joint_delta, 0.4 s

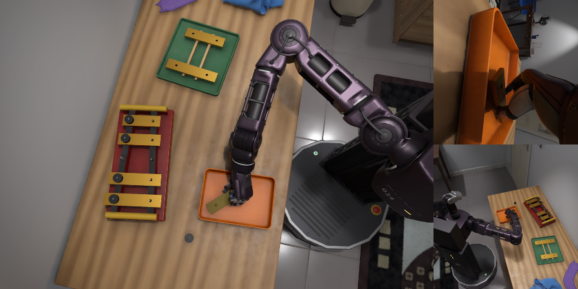R joints 58 98 -75 126 100 -22 -76, 415 -306 27, 64 -14 -76, 21 98 0, 18, tips 13 16 105, 12 57 106, 5 38 53, -9 36 47, -18 35 43. Torso joints 482. Base. Camera 479 -281 892, -16 -19 -97, -73 69 -1

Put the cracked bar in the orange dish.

R490496488496494518494484t499521495i503481494m500500501r500500500l500500500 B500500500
